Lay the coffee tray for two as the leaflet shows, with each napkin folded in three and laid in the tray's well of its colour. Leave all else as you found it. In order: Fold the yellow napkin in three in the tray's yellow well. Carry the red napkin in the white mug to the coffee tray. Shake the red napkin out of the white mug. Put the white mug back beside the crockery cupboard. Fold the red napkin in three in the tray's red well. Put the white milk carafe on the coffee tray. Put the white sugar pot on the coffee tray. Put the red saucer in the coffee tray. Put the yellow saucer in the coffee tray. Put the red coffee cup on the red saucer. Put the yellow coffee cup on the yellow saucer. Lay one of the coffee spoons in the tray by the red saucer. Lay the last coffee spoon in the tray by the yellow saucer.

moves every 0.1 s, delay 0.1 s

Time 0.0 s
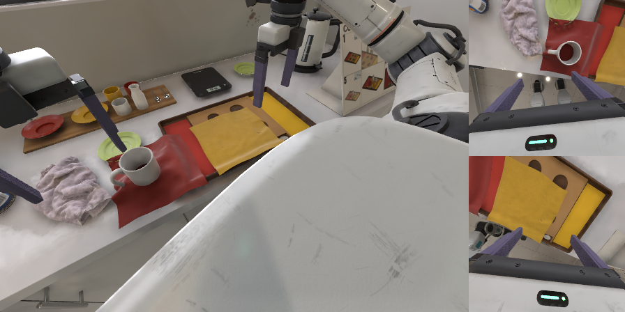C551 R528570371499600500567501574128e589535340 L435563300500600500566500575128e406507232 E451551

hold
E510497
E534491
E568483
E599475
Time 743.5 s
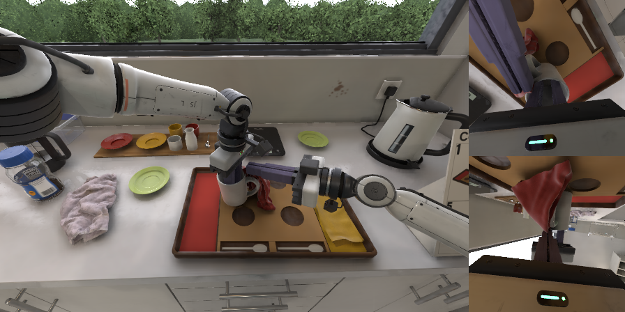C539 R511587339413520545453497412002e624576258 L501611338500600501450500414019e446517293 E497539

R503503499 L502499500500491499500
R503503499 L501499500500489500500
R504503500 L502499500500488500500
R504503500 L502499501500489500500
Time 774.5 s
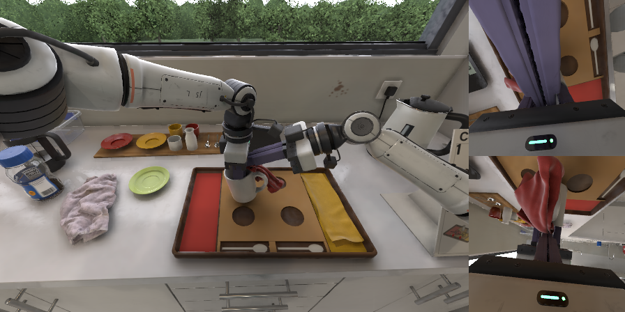C539 R505581339413546515483500401002e613570277 L506606339504600500485501401037e448516292 E497539

R491488499 L506506494
R493489499 L505505495
R495490499 L504505495
R496491500 L503505496
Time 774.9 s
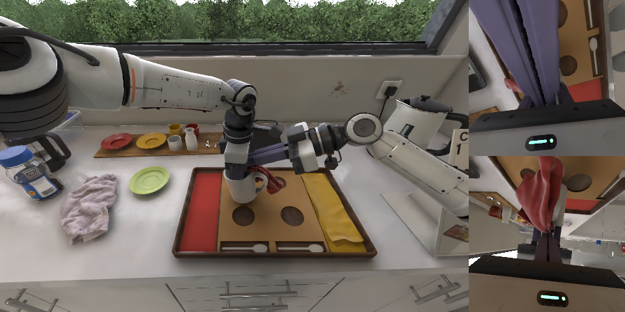C539 R505581338412545515483500401002e614571276 L506606339503600500485501401037e449516292 E497539

R497492500 L502505497
R499494500 L501504497
R500494500 L500504497
R501495500 L499503497
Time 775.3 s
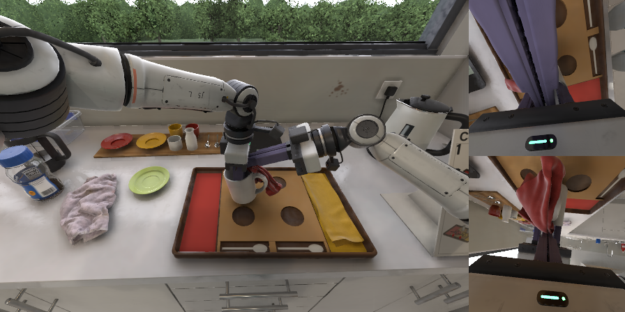C539 R506581338411543515484500401002e615572275 L506606338502600500485500401036e449516292 E497539

R502496500 L498502498
R502496500 L498502499
R503497500 L498501500
R504498500 L497501500
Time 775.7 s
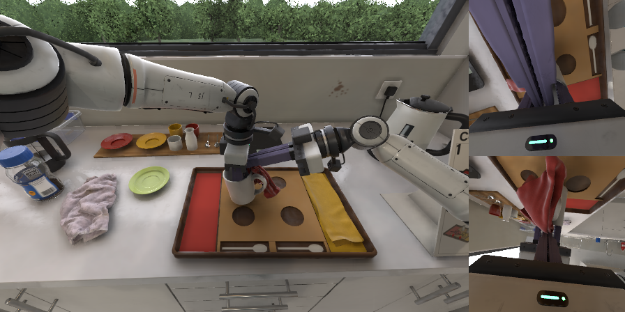C539 R508581338410542515484500401002e616572274 L505607338501600500485500401036e449515292 E497539

R504499500 L497501500
R503499500
hold
hold
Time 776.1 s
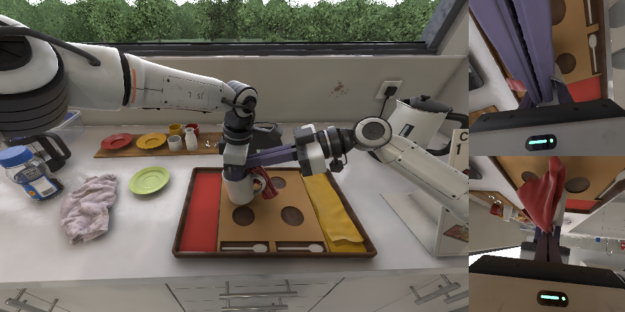C539 R509581338410541515484500401002e616572273 L504607338500600500485500401036e449515292 E497539

hold
hold
hold
R501497501
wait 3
R501498500 L499501499
hold
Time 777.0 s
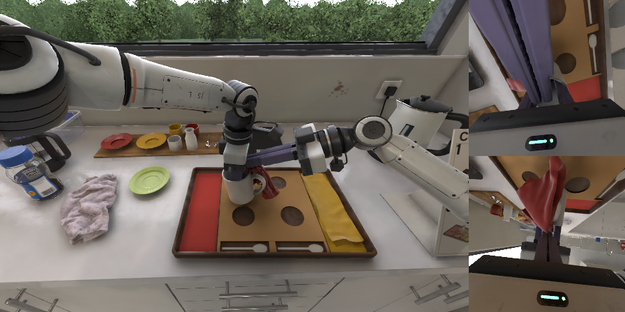C539 R509580338410542515484500401002e616572273 L504607338500600500485500401036e449515292 E497539

hold
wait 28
R503498500
R505497500
R506497500
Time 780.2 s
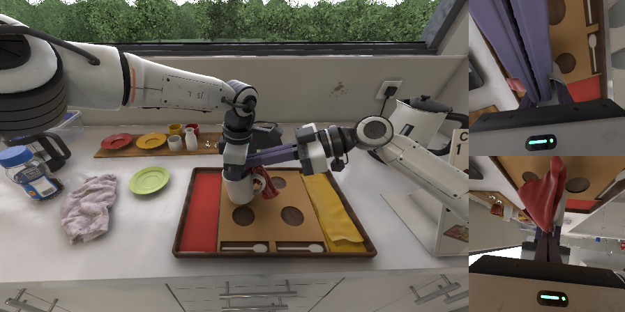C539 R510580338410542515484500401002e617572273 L504606338501600500485500401036e449515292 E497539

R506497500
R507496500
R507496500
R508496500
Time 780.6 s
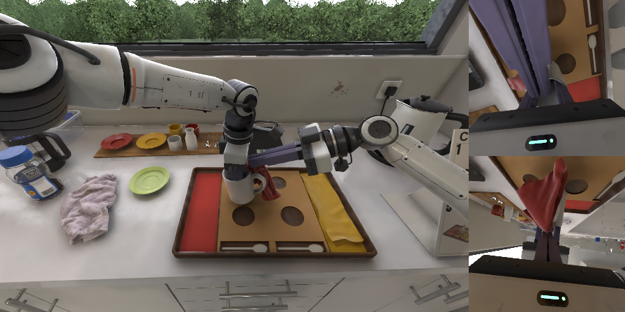C539 R512580338410542515484500401002e618571272 L505606338501600500485500401036e449515292 E497539

R508495500
R499499500500500500500 L500500500500500500500
R497499501
hold
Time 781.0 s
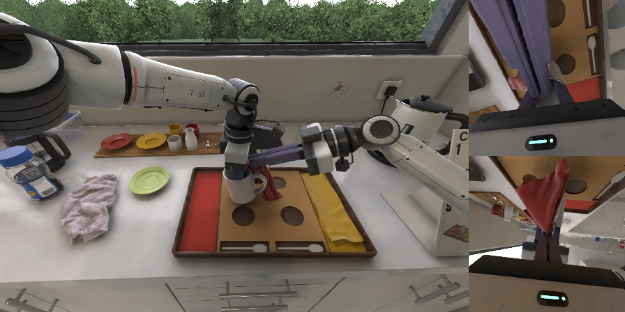C539 R511577338410541516483500401002e616569270 L504603338501600500484500401036e448513292 E497539

hold
hold
hold
hold
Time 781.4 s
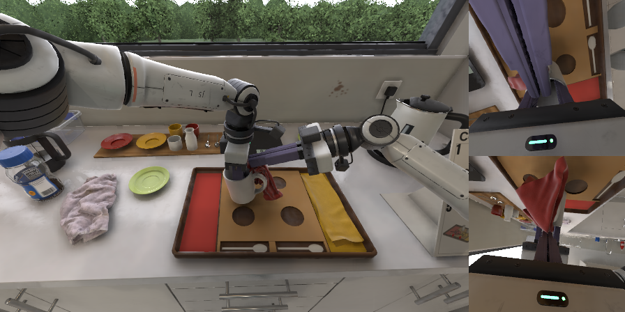C539 R512580338410541515484500401002e617571272 L505606338501600500485500401036e449515292 E497539

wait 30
R501499500500500500515
R501498501501500500512
hold
hold
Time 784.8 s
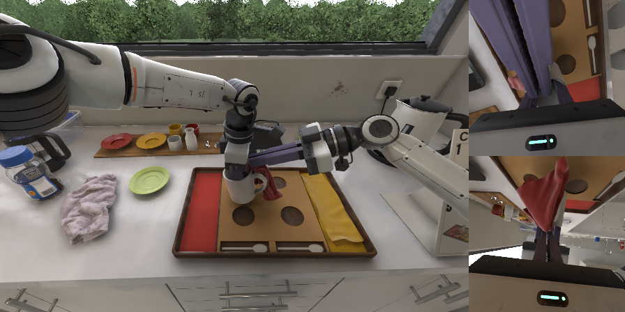C539 R512579338410541515484501401014e617571272 L505606338501600500485500401036e449515292 E497539

hold
hold
hold
hold
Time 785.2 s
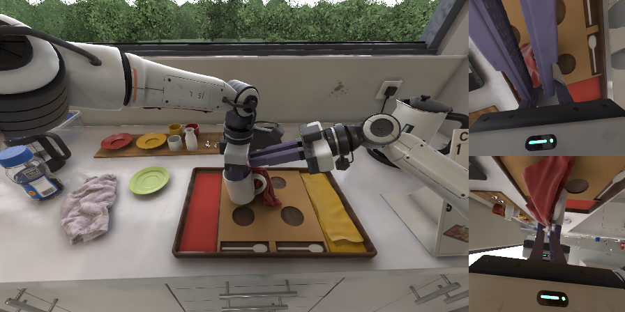C539 R512579338410541515484501401014e618571272 L505606338501600500485500401036e449515292 E497539

R499502499
R499503499
hold
hold
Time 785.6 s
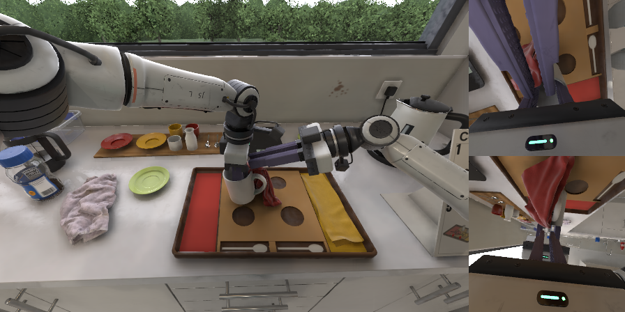C539 R512580338410541515484501401014e617572272 L505606338501600500485500401036e449515292 E497539

hold
R502499499
R504498499
R508498498
R512498498
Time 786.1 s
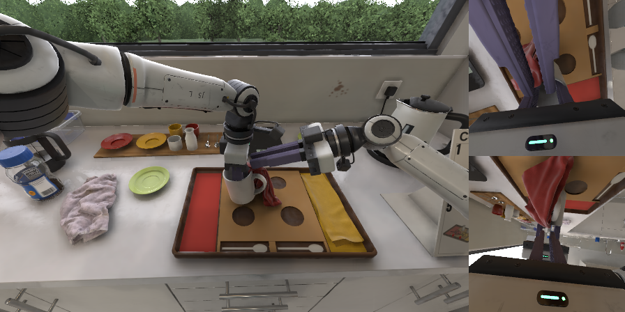C539 R514580337410541515484501401014e619571271 L505606338501600500485500401036e449515292 E497539

R513497498
R514497498500500500518
R514498497
R514499497500500500538
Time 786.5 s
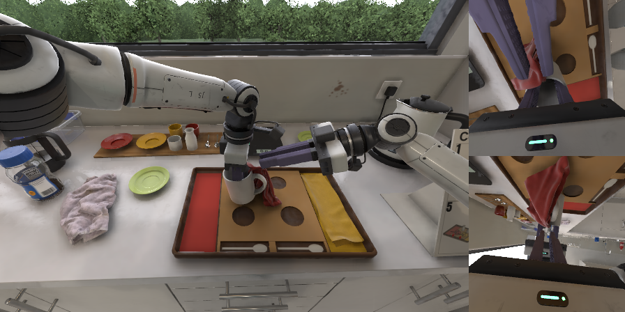C539 R520578337410541515484501401014e622570267 L505606338501600500485500401036e449515292 E497539

R514499497
R512499498500500500538
R509499499
R506500499
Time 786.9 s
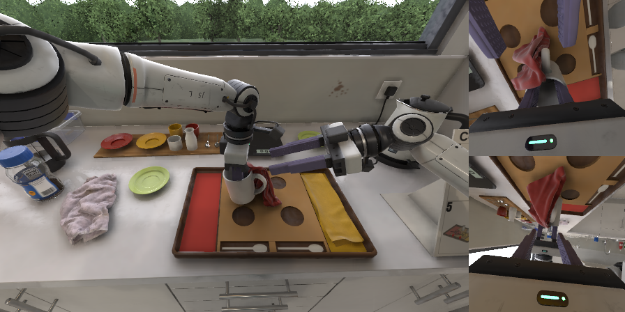C539 R525578336410541516483501401055e624569264 L505606338501600500485500401036e449515292 E497539

hold
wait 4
R500499500
hold
R500499500
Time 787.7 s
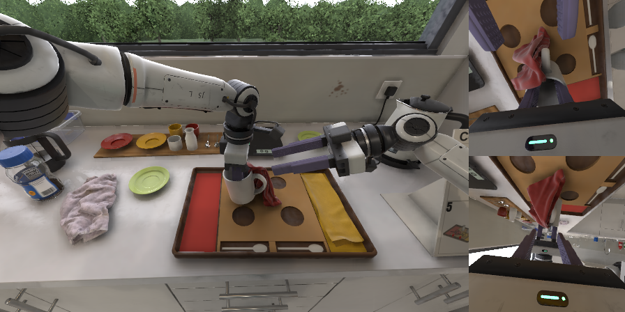C539 R526578336410541515484501401055e624568264 L505606338501600500485500401036e449515292 E497539

hold
hold
hold
hold
hold
hold
R500500500
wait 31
R498500500
R495501501500500501500
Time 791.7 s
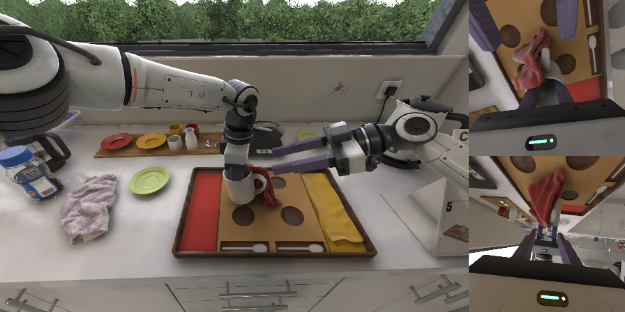C539 R525578336410541515483501401055e624569264 L505606338501600500485500401036e449515292 E497539

R491501501
R487502502500500501494
R484502502500500502500
R484503503500500502500
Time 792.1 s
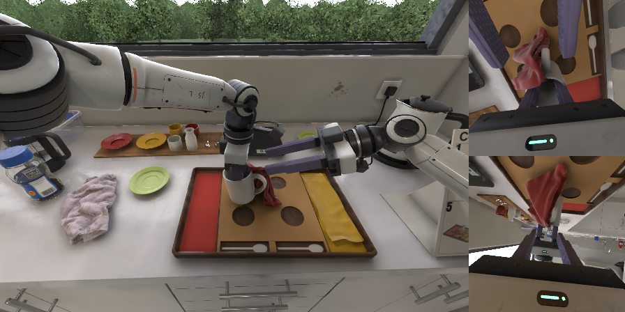C539 R520579337409539515484500401055e622571266 L505606338501600500485500401036e449515292 E497539

R484503502500500502504
R484502502500501502506
R485502502500501502500
R486502502501500502500
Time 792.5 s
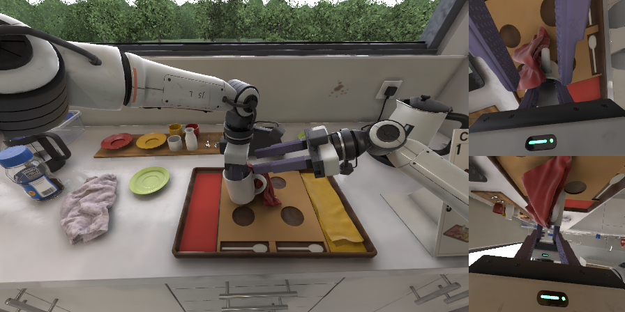C539 R513580337408537516483500401046e618573269 L505606338501600500485500401036e449515292 E497539

R490501502
R494501501500500501500
R497500501
hold
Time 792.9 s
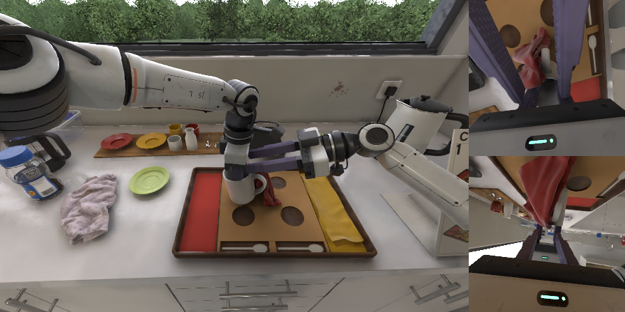C539 R510580338408535516483500401046e616575270 L505606338501600500485500401036e449515292 E497539

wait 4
R500501499
R501503499
R501504499
R501505499
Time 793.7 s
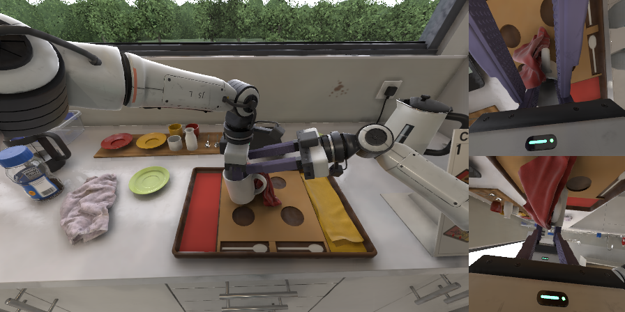C539 R510581338408535516483500401046e617575270 L505606338501600500485500401036e449515292 E497539

R500505499
R500505499
R500505499
R501504499
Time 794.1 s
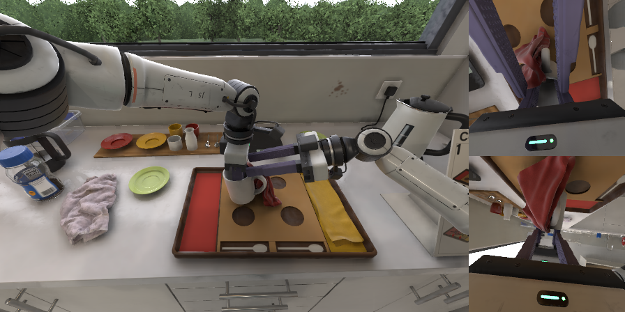C539 R510583338408535516483500401046e617576269 L505606338501600500485500401036e449515292 E497539

R501503500
R501503500
R500502499500500499500
hold
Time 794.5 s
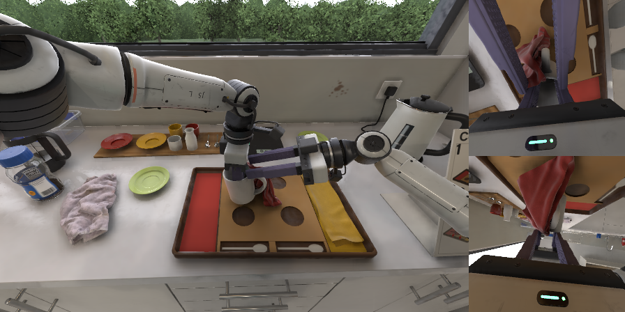C539 R510585338408535516483500401046e617576269 L505606338501600500485500401036e449515292 E497539

hold
hold
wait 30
R499499500
R498499500
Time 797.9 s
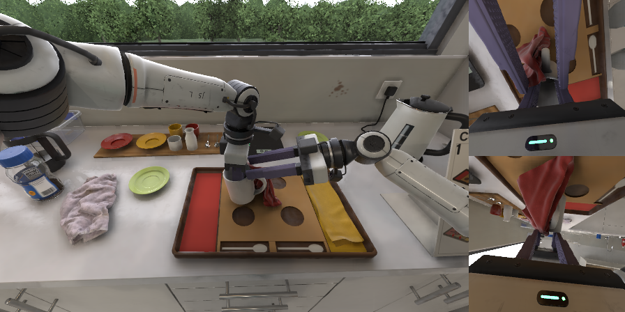C539 R510585337408536516483500401046e617576269 L505606338501600500485500401036e449515292 E497539

R498499500
R498499500
hold
hold
